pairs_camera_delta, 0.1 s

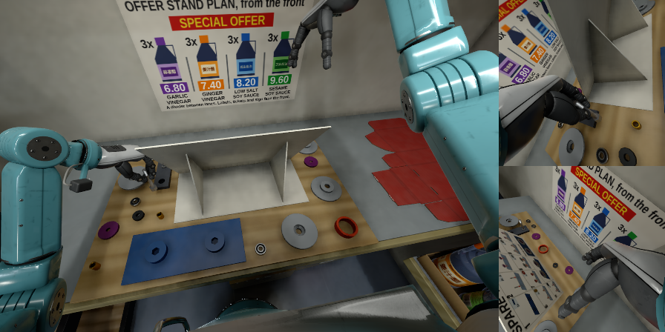R 142 -252 440, -10 88 47, -48 -46 75, 96, tips 15 -12 123, 21 106 124, 4 106 125. L -292 32 506, 2 65 76, -53 65 -54, 0, tips 15 -43 124, 24 -59 125, 6 -51 124. Base. Camera 526, 0 -66 -75

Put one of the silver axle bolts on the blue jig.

R: position x=+0 y=+0 z=+0 thumb thumb_x=+0 thumb_y=+0 thumb_z=+0 | L: position x=+4 y=+30 z=-28 rotation rx=-0.5 ry=+6.2 rz=+5.6 thumb thumb_x=+2 thumb_y=-8 thumb_z=-3 index index_x=-1 index_y=+7 index_z=-2 middle middle_x=+0 middle_y=+0 middle_z=+0
